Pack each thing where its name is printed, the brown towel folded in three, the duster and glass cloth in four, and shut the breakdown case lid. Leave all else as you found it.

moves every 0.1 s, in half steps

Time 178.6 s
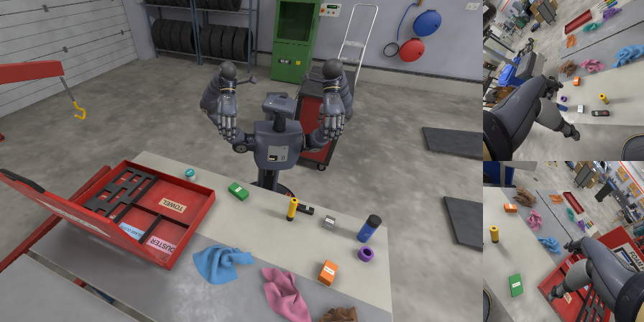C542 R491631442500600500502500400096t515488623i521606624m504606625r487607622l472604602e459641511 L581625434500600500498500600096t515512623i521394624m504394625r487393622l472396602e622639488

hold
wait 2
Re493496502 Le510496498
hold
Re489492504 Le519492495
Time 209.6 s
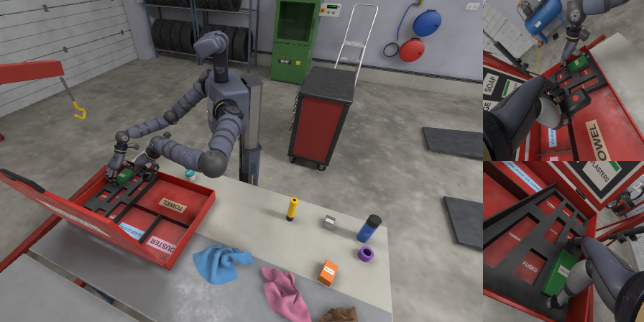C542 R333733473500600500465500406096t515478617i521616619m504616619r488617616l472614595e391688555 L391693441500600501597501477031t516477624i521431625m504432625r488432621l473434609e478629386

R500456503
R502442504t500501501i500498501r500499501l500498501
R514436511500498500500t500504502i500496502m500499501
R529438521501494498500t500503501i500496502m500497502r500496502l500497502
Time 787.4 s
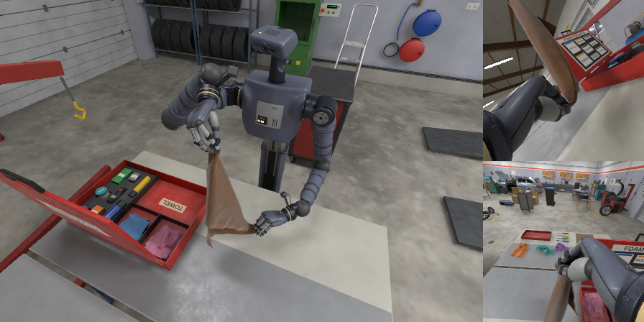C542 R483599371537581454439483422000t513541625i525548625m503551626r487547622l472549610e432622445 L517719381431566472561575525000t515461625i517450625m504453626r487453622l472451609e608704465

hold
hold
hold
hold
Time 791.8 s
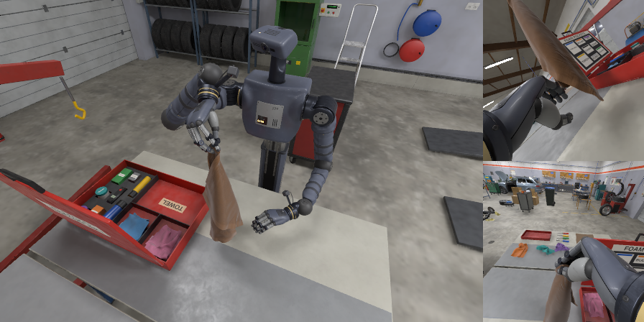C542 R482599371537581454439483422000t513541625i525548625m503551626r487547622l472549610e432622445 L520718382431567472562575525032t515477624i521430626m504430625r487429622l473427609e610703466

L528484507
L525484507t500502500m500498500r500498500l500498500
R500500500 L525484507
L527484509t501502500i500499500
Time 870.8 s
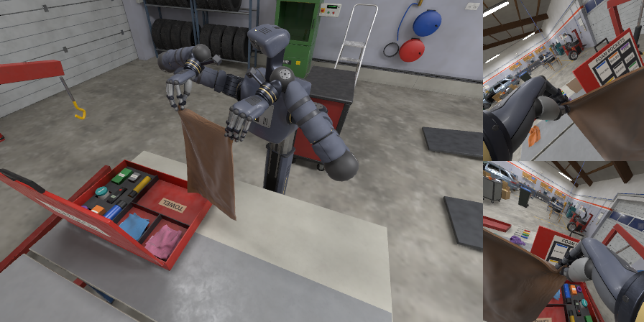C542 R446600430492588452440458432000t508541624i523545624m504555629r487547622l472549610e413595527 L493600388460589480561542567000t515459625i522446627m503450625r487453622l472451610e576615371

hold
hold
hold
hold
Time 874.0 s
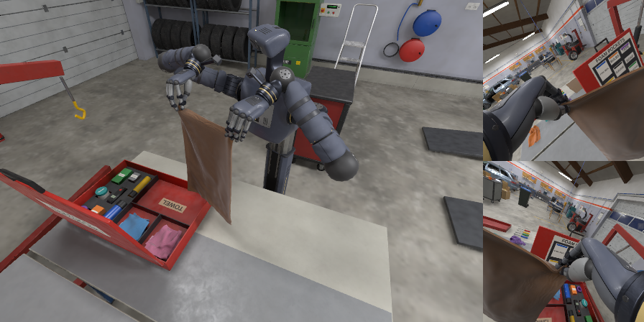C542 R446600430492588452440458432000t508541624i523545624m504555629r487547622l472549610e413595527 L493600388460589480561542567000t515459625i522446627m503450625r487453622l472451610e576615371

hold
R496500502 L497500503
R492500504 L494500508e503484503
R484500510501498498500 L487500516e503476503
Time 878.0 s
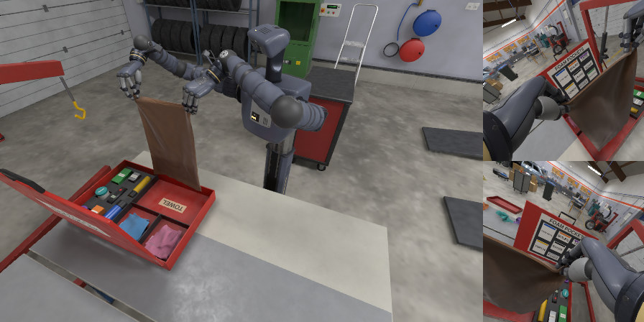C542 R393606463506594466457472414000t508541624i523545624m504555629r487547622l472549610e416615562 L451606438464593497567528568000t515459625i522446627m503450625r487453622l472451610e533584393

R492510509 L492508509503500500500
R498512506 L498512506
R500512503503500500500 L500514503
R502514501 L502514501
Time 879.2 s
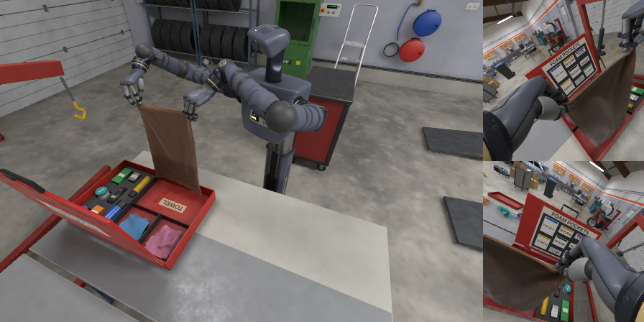C542 R392615465507594468457474414000t508541624i523545624m504554629r487547622l472549610e418618567 L450615441465594499568526568000t516459625i522446627m503450625r487453622l472451610e530588393

R500516503503500500500 L502516501
R500516503 L503518503501500498500e500502500
R502518501 L502518501
R502518501 L502518501
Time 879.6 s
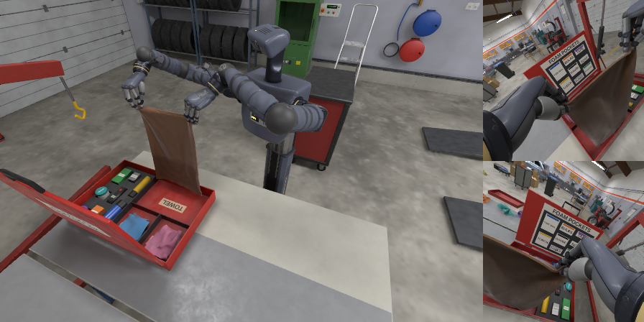C542 R392619466508595469457475413000t508541624i523545624m504554629r487547622l472549610e419619569 L450619441466594500568525569000t516459625i522446627m503450625r487453622l472451610e530589392

R502516501 L502518501
R502514501 L502514501
R500512500501500498500 L502512501
R500510500 L502508501501500498500
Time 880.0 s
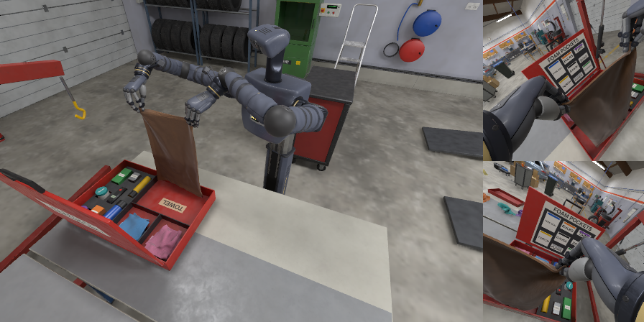C542 R393623466508595469457475413000t508541624i523545624m504554629r487547622l472549610e419620570 L451623442466594500568525569000t516459625i522446627m503450625r487453622l472451610e529591392

L502506501
R502502501
hold
hold
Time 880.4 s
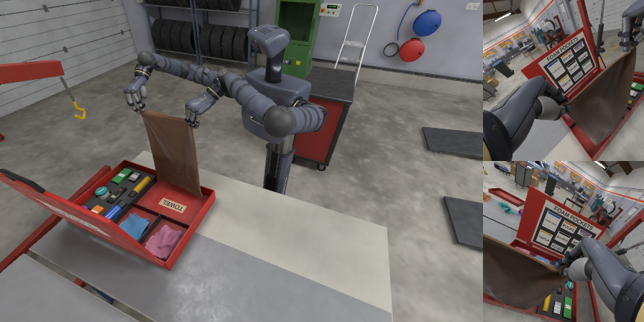C542 R393624466508595469457476413000t508541624i523545624m504554629r487547622l472549610e420620570 L451624442467594500568524569000t516459625i522446627m503450625r487453622l472451610e529591392

hold
hold
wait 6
R500500500 L501500498
R500502497 L503502497
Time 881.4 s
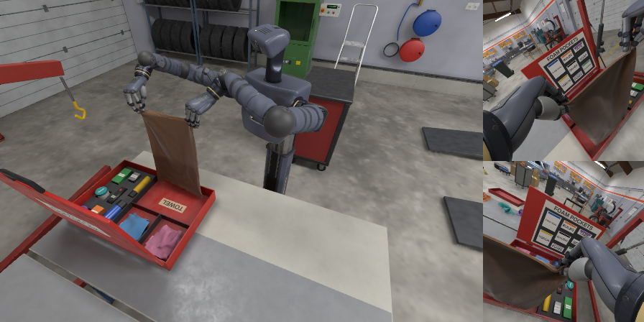C542 R393623466508595469457476413000t508541624i523545624m504554629r487547622l472549610e420620570 L451624442467594500568524569000t516459625i522446627m503450625r487453622l472451610e529591392

R501506493 L502506494
R502510491 L502510491
R502512491503500500500 L503512490
R500514490 L504514488503498500500
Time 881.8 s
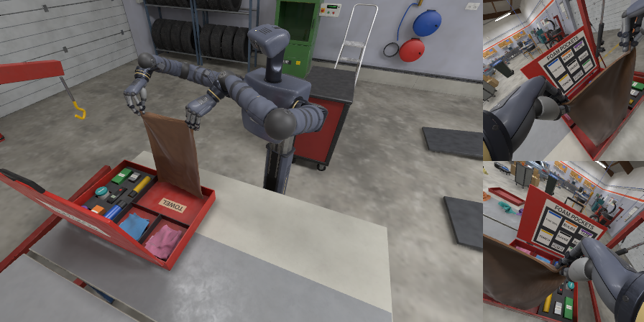C542 R393626465509595470457477413000t508541624i523545624m504554629r487547622l472549610e419620569 L451626440467594500568524569000t516459625i522446627m503450625r487453622l472451610e530593391

R500514487 L503514487
R499514486 L500514487
R497514485 L497514485
R494514482503500500500e494494488 L495514481501500498500
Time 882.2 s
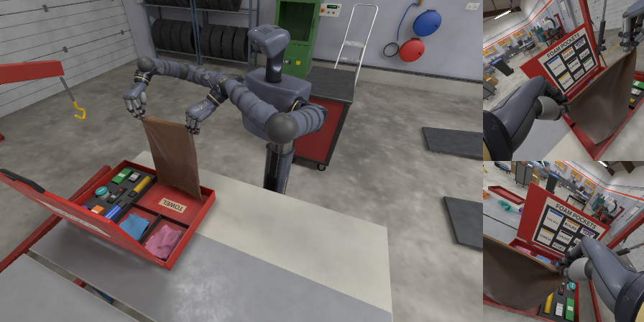C542 R393629462509595471457477413000t508541624i523545624m504554629r487547622l472549610e418620568 L451629437467594501568523570000t516459625i522446627m503450625r487453622l472451610e531595389

R494514479 L492514478
R492512478 L493514477
R491516480 L493514477
R491514480 L492514478
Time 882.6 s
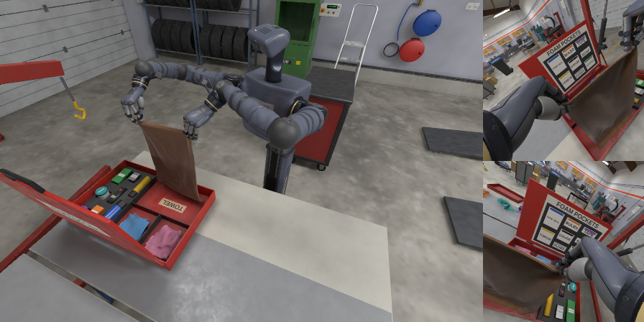C542 R391632457509596472457478413000t508541624i523545624m504554629r487547622l472549610e416620564 L449632433468595502568522570000t516459625i522446627m503450625r487453622l472451610e533598386

R491514480 L492514478501500498500
R492514478 L494514479
R492516478503502500500 L494514479
R490516477 L492516478e509508492
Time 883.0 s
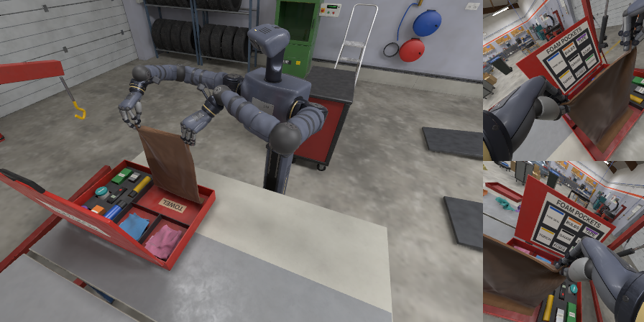C542 R389635452509596472456479413000t508541624i523545624m504554629r487547622l472549610e414620560 L447635428468595502568521570000t516459625i522446627m503450625r487453622l472451610e534601384

R490518477 L490518477e508508493
R490520477 L490520477500500500500
R492522478 L492522475501500498500
R489522478502500501500 L492522475
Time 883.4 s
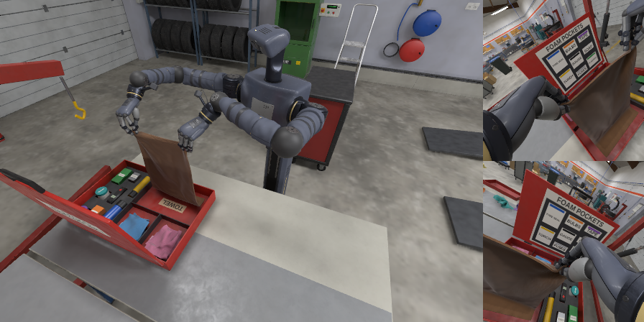C542 R387640447509596473456480413000t508541624i523545624m504554629r487547622l472549610e413621556 L445640423469595503568520570000t516459625i522446627m503450625r487453622l472451610e536604383

R490520477 L492520475
R492520475 L492520475498500499500
R490522477 L493522477
R490522477502500501500 L492522478
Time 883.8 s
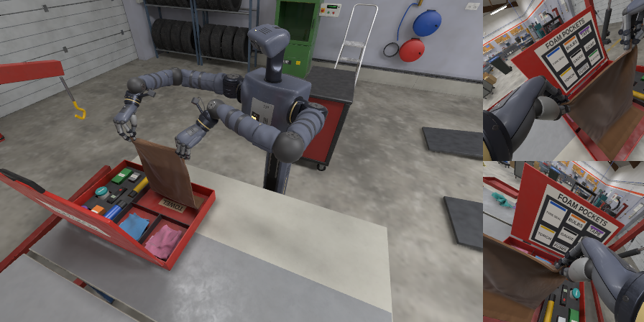C542 R385644443509596474456480412000t508541624i523545624m504554629r487547622l472549610e411622551 L443644418470595502569520570000t516459625i522446627m503450625r487453622l472451610e537607381

R490522477 L490522477501500498500
R490522477e495500478 L492522475
R490524477502502501500e495498478 L492522475
R490522477 L490522477
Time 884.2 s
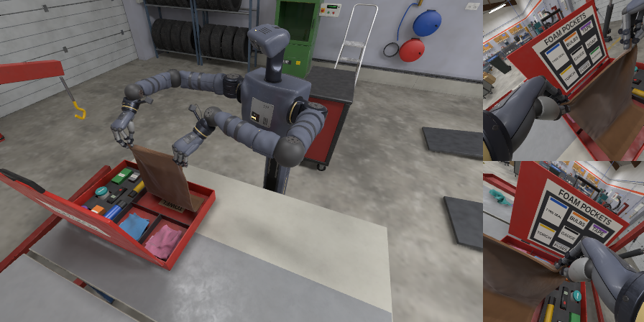C542 R382650437508596475456481412000t508541624i523545624m504554629r487547622l472549610e410622546 L441650412471596503569519570000t516459625i522446627m503450625r487453622l472451610e538611380

R490522477502500501500 L492522478498500499500e501506498
R490522477 L492522478
R491524480 L490522477501500498500
R492524478 L492522475
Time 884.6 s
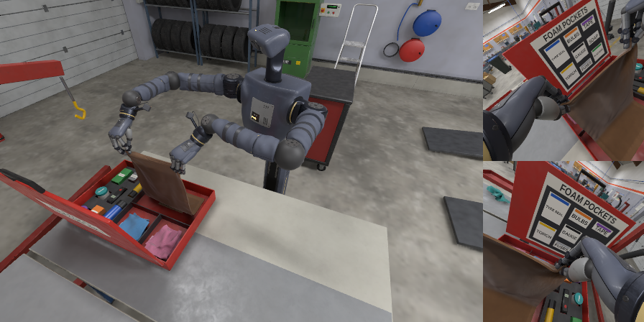C542 R380655432508597476456481412000t508541624i523545624m504554629r487547622l472549610e409624541 L438655408472596502569518570000t516459625i522446627m503450625r487453622l472451610e538613380

R490522477502500501500 L493522477
R490522477 L492522478498498499500
R492520481 L494520479
R493516484502502501500 L495518483
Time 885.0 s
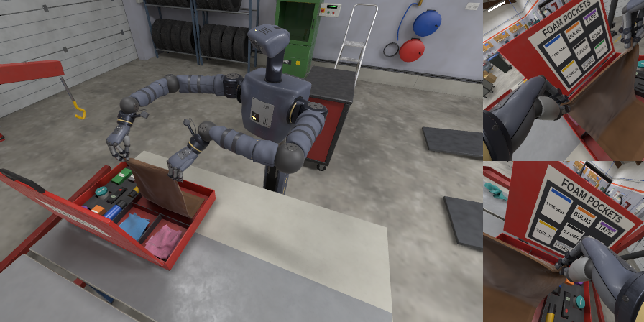C542 R378660427508597476456482412000t508541624i523545624m504554629r487547622l472549610e408625536 L437660403473596502569518570000t516459625i522446627m503450625r487453622l472451610e538616379

R494510488 L497512487
R498506493 L498506493
L500502497
R500500500
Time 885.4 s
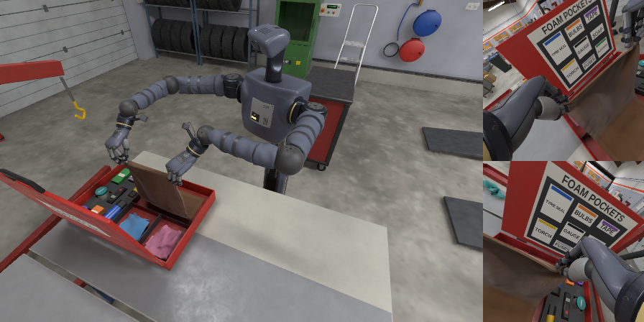C542 R377662425507597477456483412000t508541624i523545624m504554629r487547622l472549610e408626534 L436662401473596502569518570000t516459625i522446627m503450625r487453622l472451610e538618379

hold
hold
hold
hold
hold
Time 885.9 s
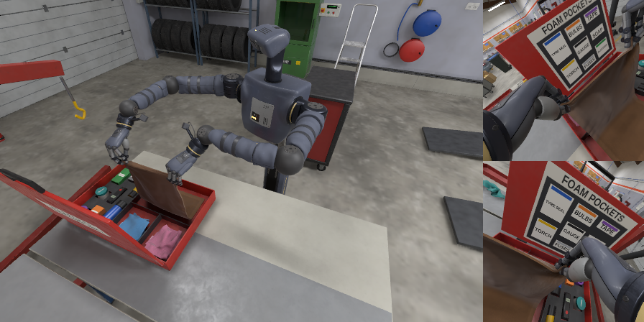C542 R377662425507597477456482412000t508541624i523545624m504554629r487547622l472549610e408626534 L436662401473596502569518570000t516459625i522446627m503450625r487453622l472451610e538618379

hold
R502502504 L503502503
R502506507 L503506505501502498500
R504512514 L506512512
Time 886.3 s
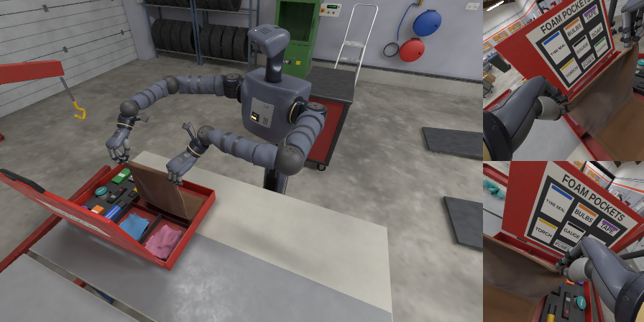C542 R378663426507597477456482412000t508541624i523545624m504554629r487547622l472549610e408626535 L436663402473596503569517570000t516459625i522446627m503450625r487453622l472451610e538618379

R506514518500498497500 L507514516
R509516520 L509516520
R509516520 L508516522e496502502
R510516523499500502500 L510516523e496500502
